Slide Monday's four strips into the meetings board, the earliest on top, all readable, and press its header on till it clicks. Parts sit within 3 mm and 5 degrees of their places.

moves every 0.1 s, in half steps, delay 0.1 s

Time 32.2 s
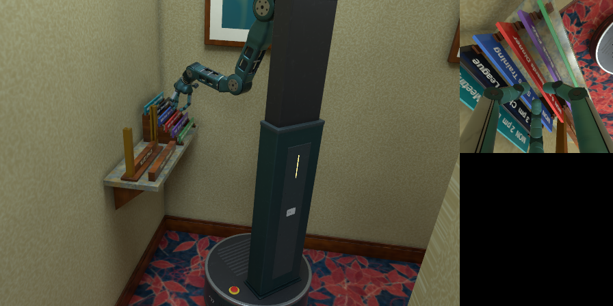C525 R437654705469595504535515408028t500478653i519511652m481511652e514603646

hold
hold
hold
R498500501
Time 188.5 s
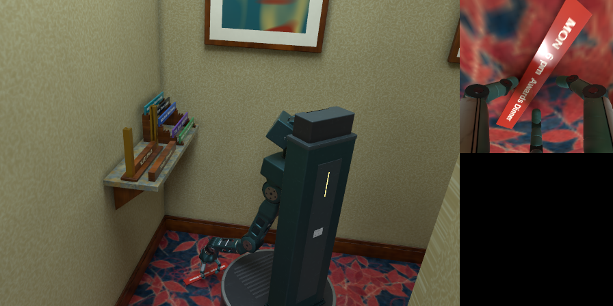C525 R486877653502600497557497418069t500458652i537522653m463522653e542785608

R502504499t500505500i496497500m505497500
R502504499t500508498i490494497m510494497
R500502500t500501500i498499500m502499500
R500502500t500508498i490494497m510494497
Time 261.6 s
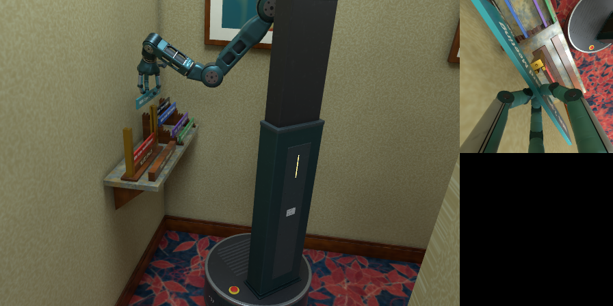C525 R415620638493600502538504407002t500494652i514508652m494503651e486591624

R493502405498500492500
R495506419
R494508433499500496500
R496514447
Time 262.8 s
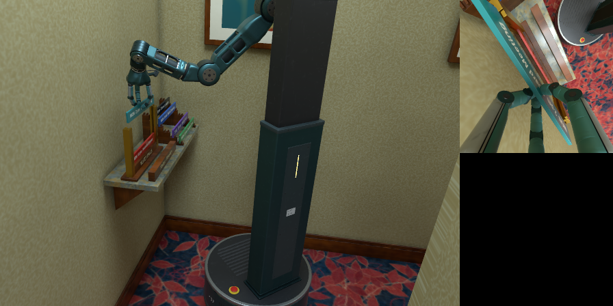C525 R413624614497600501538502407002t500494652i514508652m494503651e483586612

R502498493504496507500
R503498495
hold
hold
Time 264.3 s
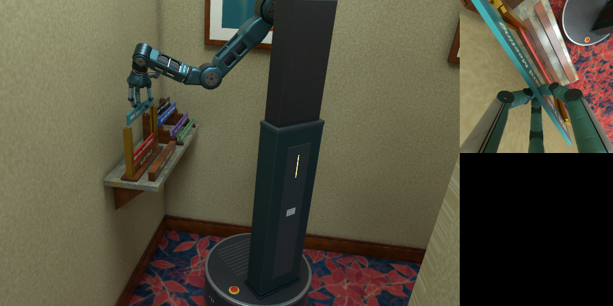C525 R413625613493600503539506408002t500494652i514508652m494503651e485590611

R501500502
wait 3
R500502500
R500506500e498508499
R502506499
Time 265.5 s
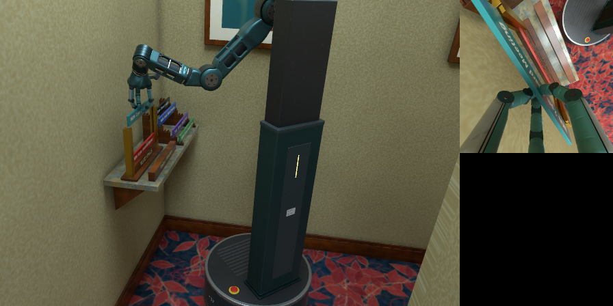C525 R413627613493600503539506408002t500494652i514508652m494503651e485591611

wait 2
R501500502
R501504502e498504501
R500508500e498508501
hold
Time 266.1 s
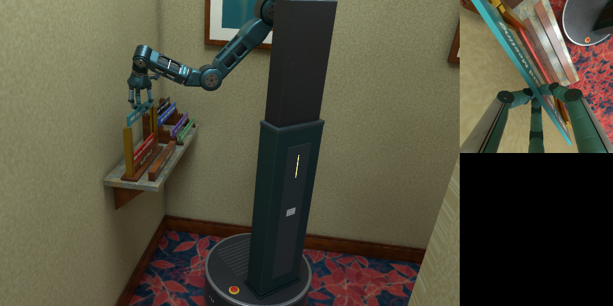C525 R413628613493600503539505408002t500494652i514508652m494503651e485592611

hold
hold
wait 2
R501510502e498510501
R501524502e498526501
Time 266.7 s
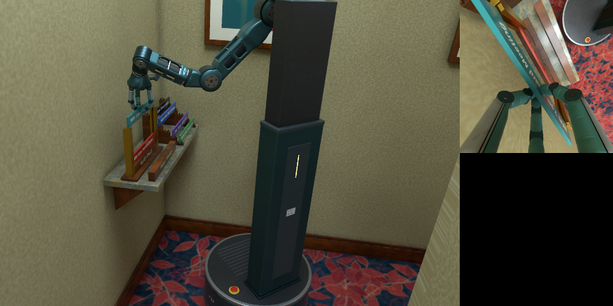C525 R413628613493600503539506408002t500494652i514508652m494503651e485592611

R500534500e498536501
R500528500e498530499
R500514500
hold
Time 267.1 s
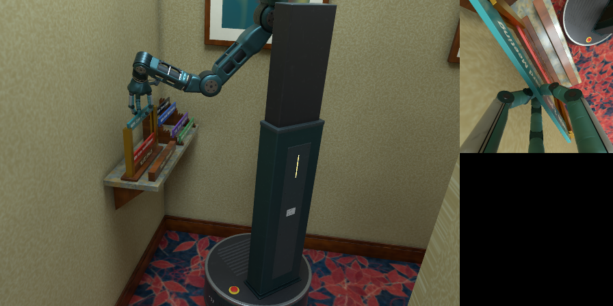C525 R413634613493600503539506408002t500494652i514508652m494503651e485598611

hold
hold
hold
R500502500
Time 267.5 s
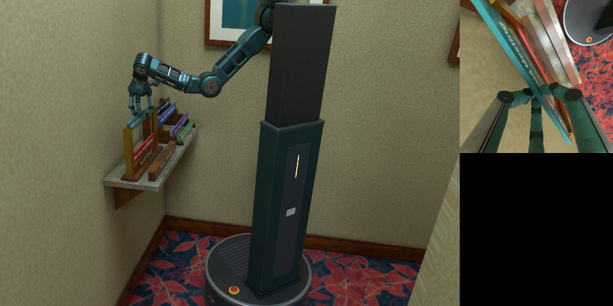C525 R413634613493600503539506408002t500494652i514508652m494503651e485598611

R500510500e498510501
R501526502e498528501
R502542501e500542500
R500548500e500544500
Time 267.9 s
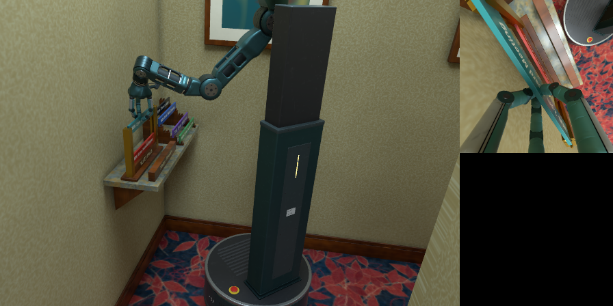C525 R413639613493600503539505408002t500494652i514508652m494503651e485603611

R500546500e500542500
R501542502e498542501
R501522502e498530499
hold
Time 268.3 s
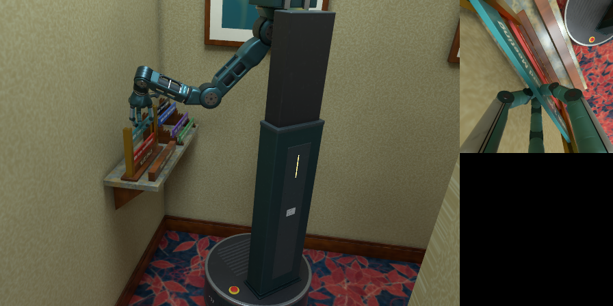C525 R413647613493600503539505408002t500494651i514508652m494503651e485611611

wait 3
Rt500519488i475486483m523487482
Rt500509495i488493494m511494493
Rt500499500i500500501m500500501
Rt500499500i501500500m499500500
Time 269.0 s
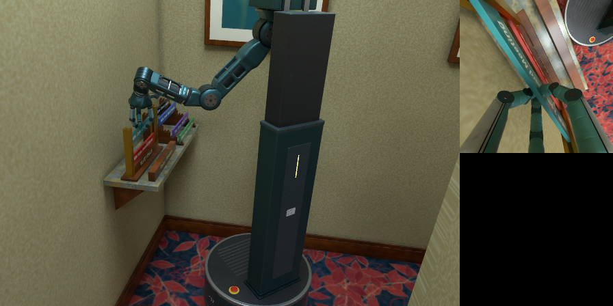C525 R413647613493600503539506408003t500494652i514508652m494504651e485611611

Rt500499499i501501499m499501499
Rt500499499i501501499m498501499
R502502499t500497499i503501499m497502499
Rt500488500i507504500m490506500
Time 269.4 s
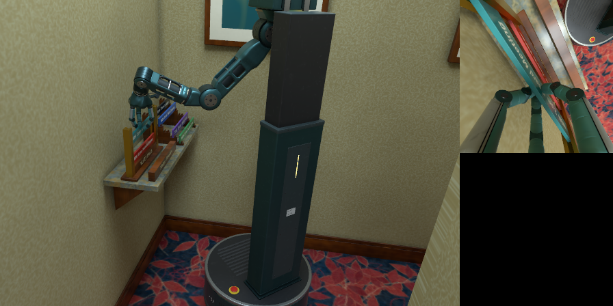C525 R413647613493600503539506408009t500491651i516509652m492505651e485611611

Rt500486501m489507501
Rt500490501i503502501m491505501
Rt500497501i499500501m497502501
Rt500501500i497498500
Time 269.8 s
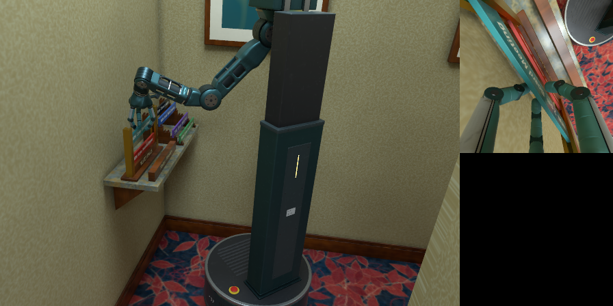C525 R413647613493600503539506408030t500478652i522513652m481511652e485611611

Ri496498500m501499500
Rt500501500
Ri498499500
hold
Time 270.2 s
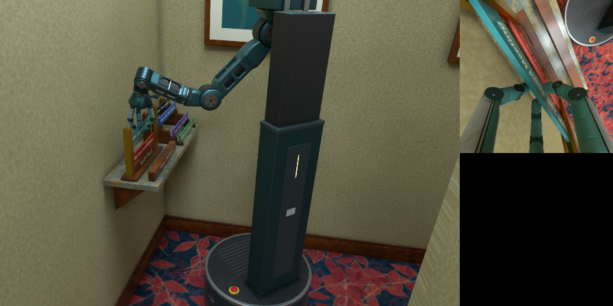C525 R413647613493600503539506408025t500479652i518511653m482510652e485611611

R500494500
R500482500e498480501
R500464500e498462501
R500450500e498450501
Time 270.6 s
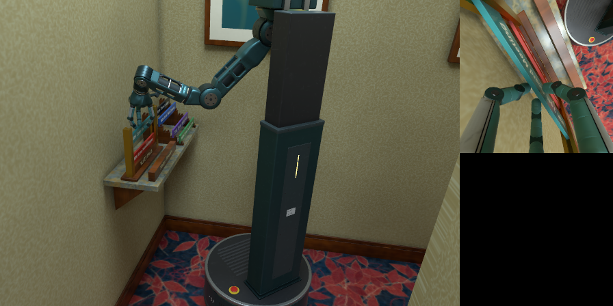C525 R413643613493600503539506408025t500480652i518510653m482510652e485607611

R500442500e496450499
R500444500e496452499
R500454500e498454501
R500460500e500456500
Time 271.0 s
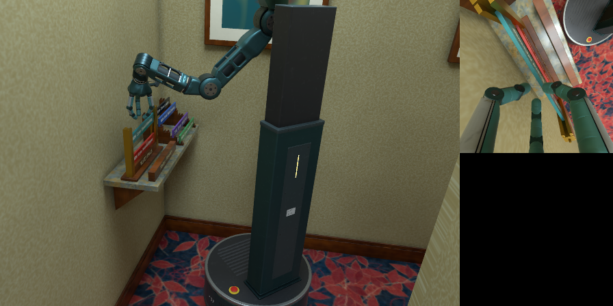C525 R413632613493600503539506408025t500480652i518510653m482510652e484598611

R500458500e500456500
R500458500e500456500
R500468500e502458501
hold
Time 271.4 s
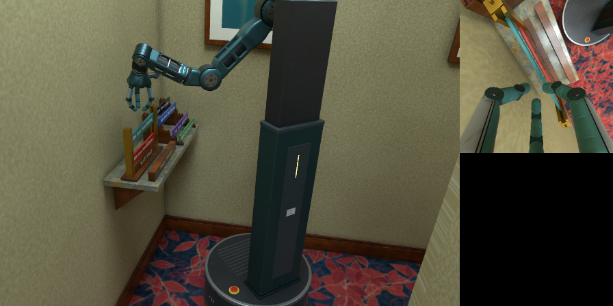C525 R413624613493600503539506408025t500480652i518510653m482510652e484589611

R502498501
hold
hold
hold
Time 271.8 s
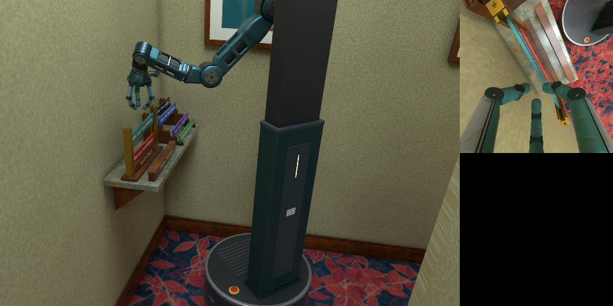C525 R413624613493600503539506408025t500480652i518510653m482510652e485588611

R505496517509502495500t500503500i497499500m502499500
R507496535521502492500t500505500i496497500m504498500
R510496553530502490500t500505500
R510498561534502489500t500505500i495497500m504498500
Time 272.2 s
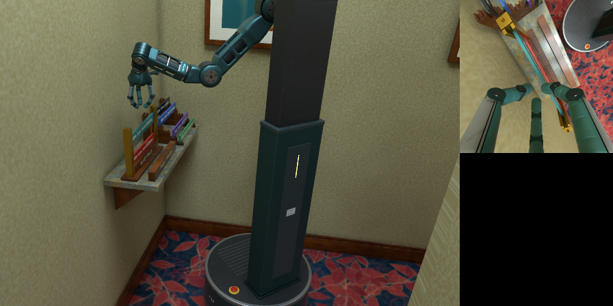C525 R415623620498599515539515409018t500484652i515508653m485509652e484587611

R511502563535502491500t500505500i495497500m504498500
R512510559531502492500t500505500i495497500m504498500
R510526545523502494500t500505500i495497500m504498500
R506540531514502496500t500505500i495497500m504498500
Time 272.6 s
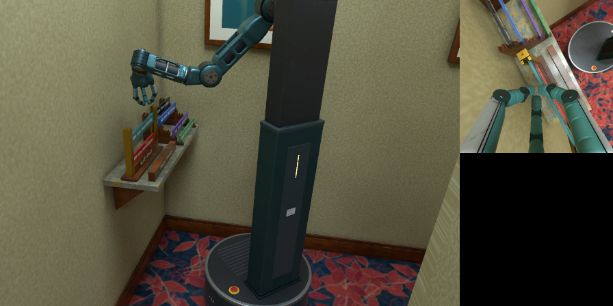C525 R417625632504593535539531413006t500490652i509505653m489506652e485588612

R504552524t500505500i495497500m504498500
R503554520t500504500m504498500
R505550517i496498499m504498500
R504540514t500502499
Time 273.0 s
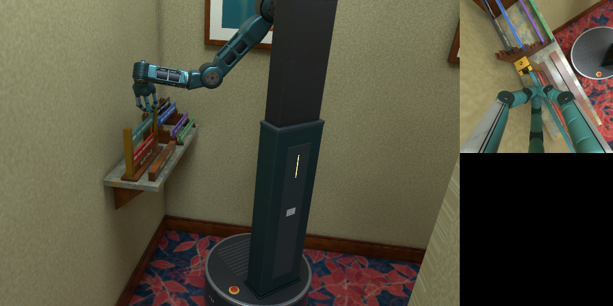C525 R418636636505593538538533414000t500492654i507504654m492505653e486590614

R502524508t500508496i489494494m508495495
Rt500516491i480488486m518490488
Rt500523485i471484477m526485479
Rt500524484i470483475m527485478
hold
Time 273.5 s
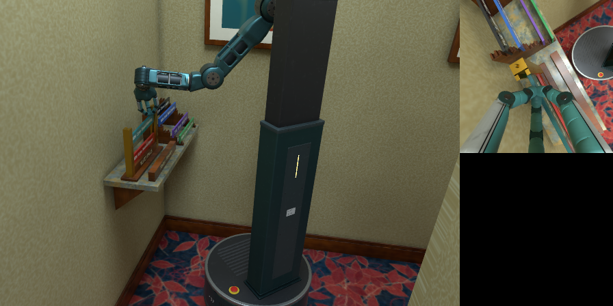C525 R418639637505593537539533414000t500494653i505503653m494503652e487590615

R501504502
R501508502
R501500502
R501492502
R502496501
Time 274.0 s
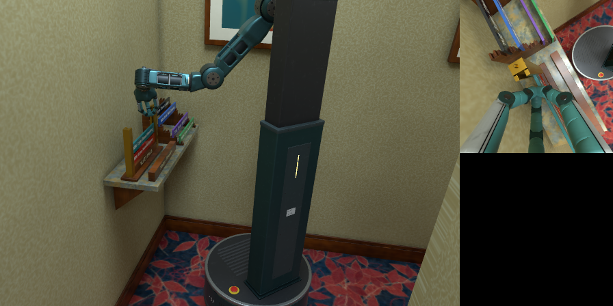C525 R418639637505593537539533414000t500494653i505503653m494503652e487590615

R502508499
R500502500
R499490498
R499496498
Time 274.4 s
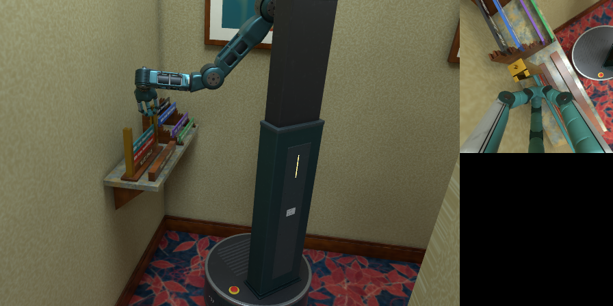C525 R418639638505593537539533414000t500494653i505503653m494503652e487590615

R499508498
R500502500
R502492499
R502498499
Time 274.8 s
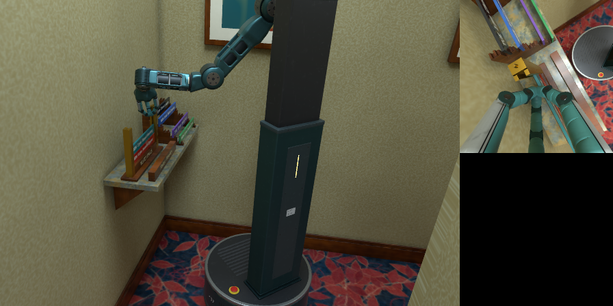C525 R418639637505593537539533414000t500494653i505503653m494503652e487590615

R502508499
R500502500
R500490500
R500482500
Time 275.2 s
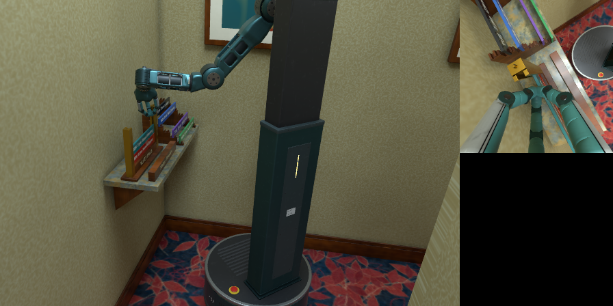C525 R419639637505593537539533414000t500494653i505503653m494503652e487591615

R500484500
R500490500
hold
hold
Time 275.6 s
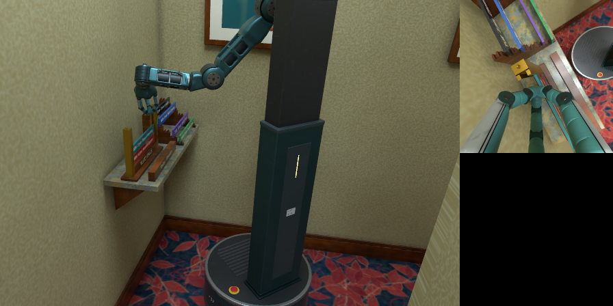C525 R418637637505593537539533414000t500494653i505503653m494503652e487590615

hold
R497484482
R493466460498500501500
R490450439490500501500
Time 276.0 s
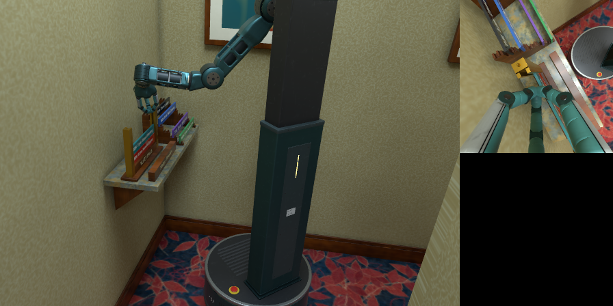C525 R418633634505593537538533414000t500494653i505503653m494503652e486589613

R490448432482500501500t500523485i471484476m525485479
R490450439472500503500t500514490i480489484m517490486
R491456453468500505500t500498497i498499495m501500496
R491462461466500503500t500486500i512507499m488507500
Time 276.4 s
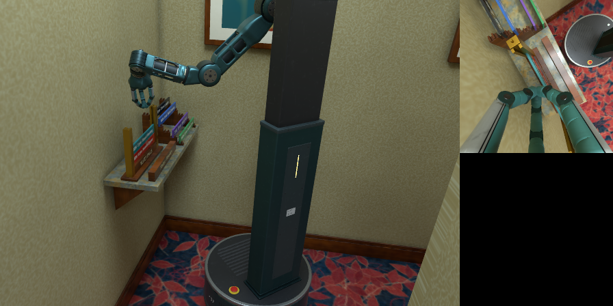C525 R416624620502598521538518409000t500493652i506503652m494504651e483586610

R491468465468500503500t500485501i513508500m487507502
R492474471472500503500
R494482479480500503500m495503501
R497492488
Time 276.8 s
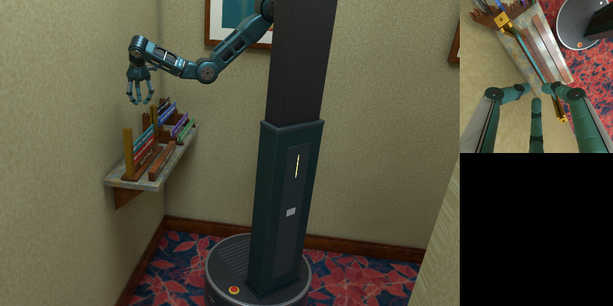C525 R414618614500600502538502407026t500478653i518511652m482511653e481584612

R499498496
hold
hold
R514500527501500502500
R528498557500500506500
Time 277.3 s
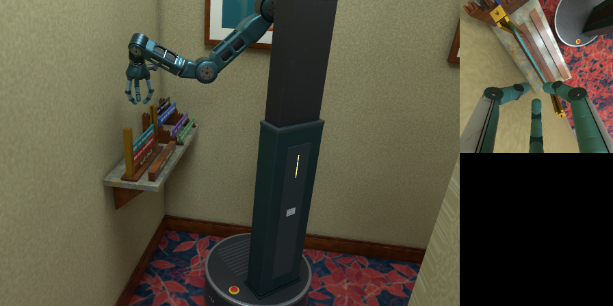C525 R414618614500600501538501407027t500478653i519511652m481511652e481585612

R539498585500500508500
R546496600501500510500
R550500609503500510500
R552502606503500510500
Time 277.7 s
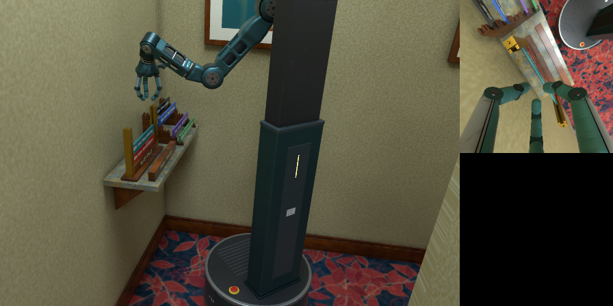C525 R422617631493600501538503407027t500478653i519511652m481511652e491594622

R551506604503500510500
R549510605503500510500
R547520603503500510500
R548532601503500510500
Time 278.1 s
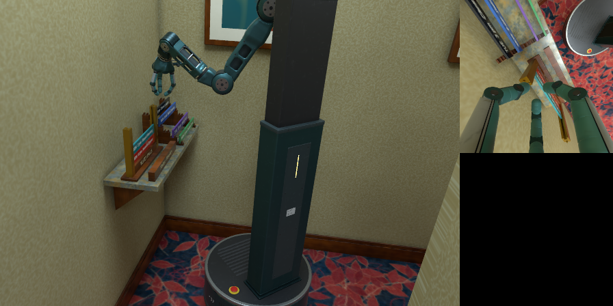C525 R432619653486599502538507408027t500478653i519511652m481511652e502601631

R547546597503500510500
R548556593503500510500
R544566586502500508500
R540574580502500508500
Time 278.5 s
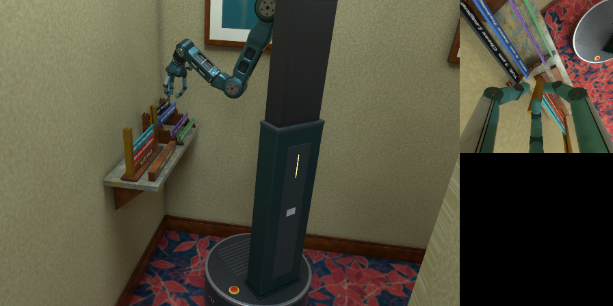C525 R441629673480598503537510408027t500478653i519511652m481511652e516606636

R535582575502500508500
R534590572502500508500
R529594569502500508500
R527594567502502508500
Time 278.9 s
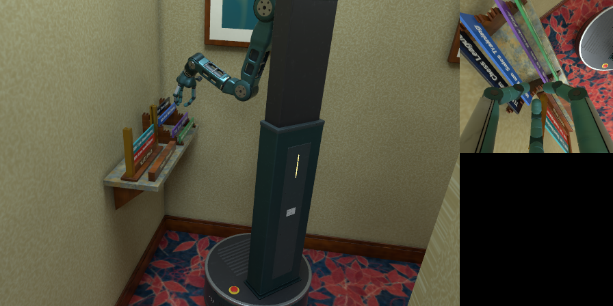C525 R448646688475597503537513408027t500478653i519511652m481511652e525608636

R524590564502502508500
R522582558502500506500
R516564545502500506500
R511542532
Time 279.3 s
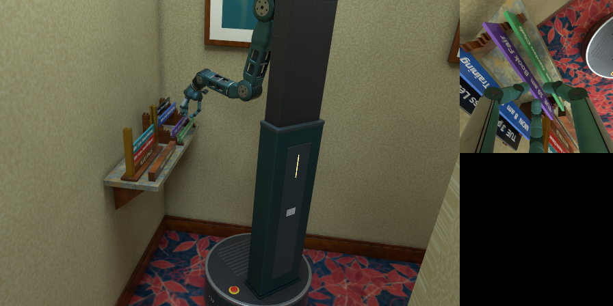C525 R453663700471596503536514408027t500478653i519511652m481511652e526608639

R507522517
hold
R500500500
hold
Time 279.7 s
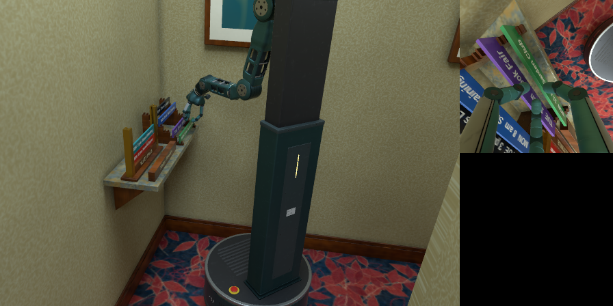C525 R454668704469595504536515408027t500478653i519511652m481511652e526608640

hold
hold
R491512490
R482524480
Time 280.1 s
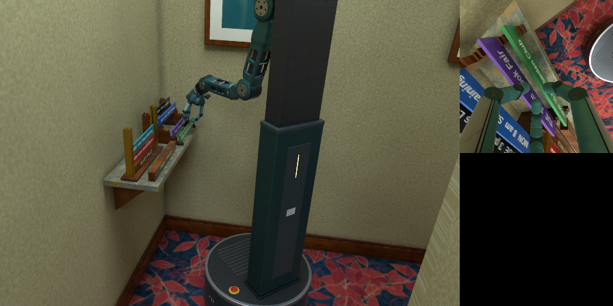C525 R454668703470595504535515408027t500478653i519511652m481511652e526608640

R481530476
R485528483501500502500
R493528489
R497528497
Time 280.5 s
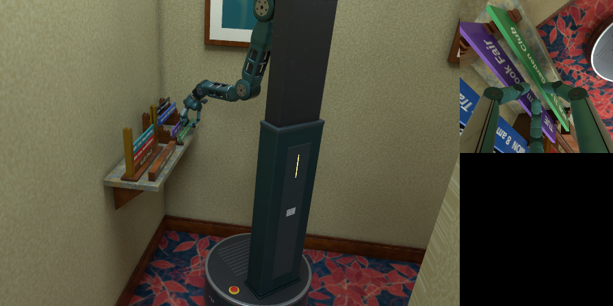C525 R451674699469595504535516408027t500478653i519511652m481511652e524608640

R498526501
R498520501
R500512500
hold
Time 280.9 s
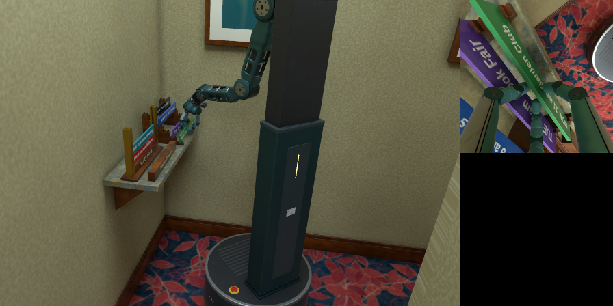C525 R450678699469595504536516408027t500478653i519511652m481511652e523607640

hold
Rt500503500i498499500m502499500
Rt500506500i496498500m504498500
hold
Rt500506500i496497500m504498500
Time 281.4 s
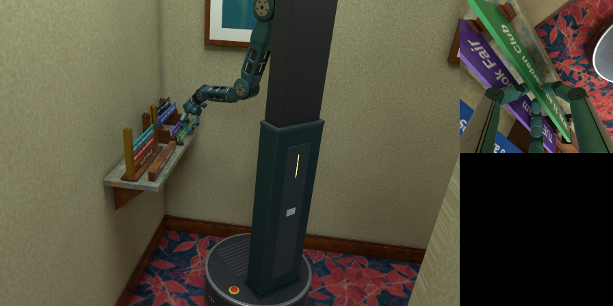C525 R450678699469595504535516408021t500482653i517510653m484509652e523607640

Rt500506500i495497500m504498500
Rt500506500i499500500m504498500
Rt500506499m504498500
Rt500507499m504498500
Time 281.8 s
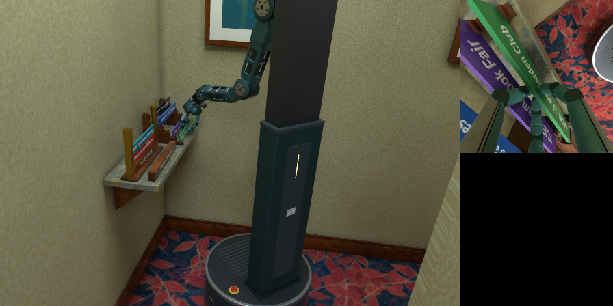C525 R451678699469595504535516408013t500488653i515509653m488507652e523607640

Rt500506499m504498500
Rt500505500m504497500
Rm504497500
Rm505497500
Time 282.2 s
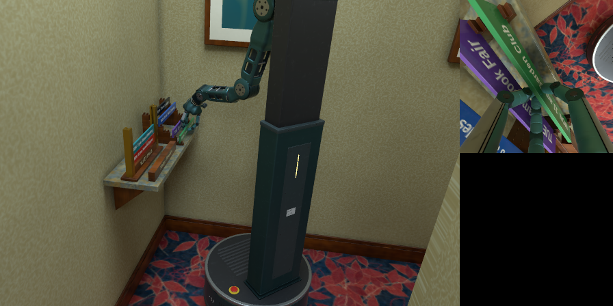C525 R450678699469595504535516408008t500493653i517510653m492505653e523607640

Rt500507496i491495496m507496495
R500498500t500517490i479488488m519489486
R500480500t500525482i469482477m528484474
R500458500t500526481i468481475m530483473
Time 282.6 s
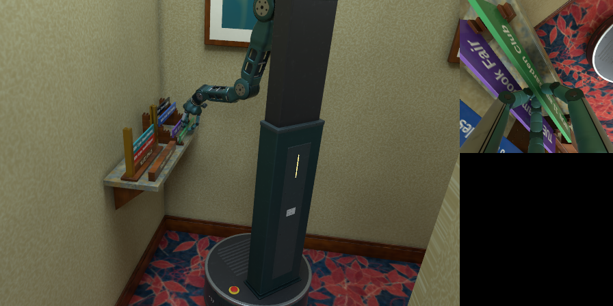C525 R451678699469595504536515408004t500494653i515509653m494504652e524607640

R504442499500500500500
R508434498t500526482
R509414495499500498500
R509396494499500496500
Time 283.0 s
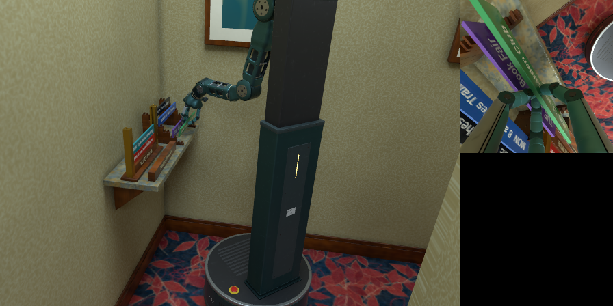C525 R452666699469595504535516408002t500495652i514508652m494503651e526608638

R506388492
R504388493501498496500
R502388493501498496500
R497388490498500494500
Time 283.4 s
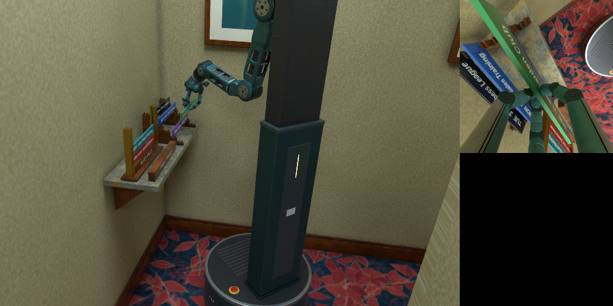C525 R453644697472596505536515408002t500495652i514508652m494503651e525608639

R490394478498500494500
R479406462498500494500
R465432439500500492500
R453458417500500492500
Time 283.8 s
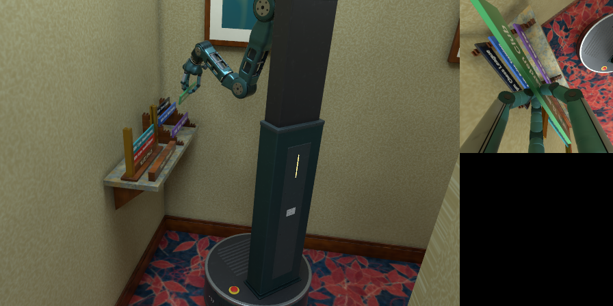C525 R451624692475597504536514408002t500495652i514508652m494503651e517605641

R446482401500500492500
R447494396498500492500
R445498397498498492500
R444494401498498492500
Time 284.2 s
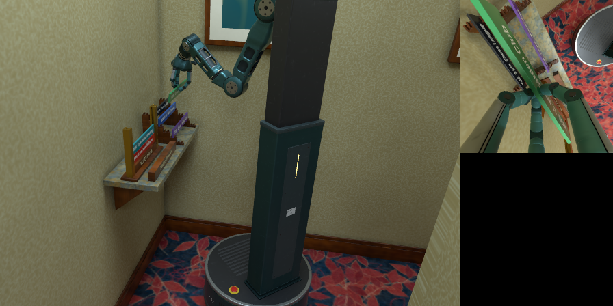C525 R441620672481598504537511408002t500495652i514508652m494503651e509603636

R446496399498500492500
R447500396500500494500
R448502394500500494500
R448498392498500494500
